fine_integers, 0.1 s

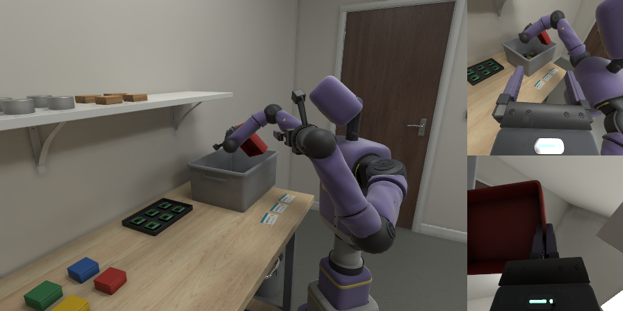R 268 -532 310, -41 -89 22, 65 -12 75, 3. L 296 82 412, -16 -98 -7, -99 15 4, 68. Camera 638 738 561, -26 -92 -28, -96 27 -1
26797,-53179,30955,14049,1847,-9429,347,29638,8172,41231,11629,-13051,10295,6800

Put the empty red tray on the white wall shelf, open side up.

26715,-53153,31122,14189,1823,-9359,0,29630,8181,41233,11618,-13052,10309,6800
